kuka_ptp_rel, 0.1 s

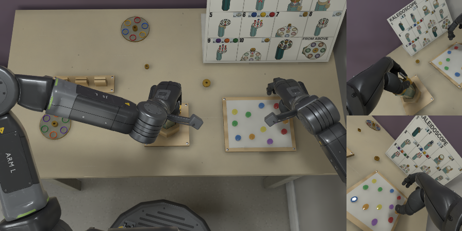R joints 79 54 -69 102 -112 64 -158, 553 -222 116, 0 -1 -100, 90 43 0, 62, tips 15 8 124, 24 85 125, 6 85 125, -10 40 66, -21 39 60. L joints 129 29 -119 125 64 -62 115, 453 48 173, 5 -20 -98, -99 -10 -3, 3, tips 16 -33 124, 16 -57 126, 7 -45 62, -10 -43 56, -22 -42 51. Torso joints 229. Base. Camera 139 -16 1091, 30 7 -95, 25 -97 1

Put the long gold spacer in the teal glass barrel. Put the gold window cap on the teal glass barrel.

L: GRIP(6.5)
L: SET_thumb({thumb_x 0.0, thumb_y 1.3, thumb_z 0.1})
L: SET_index({index_x 0.0, index_y -1.3, index_z 0.2})
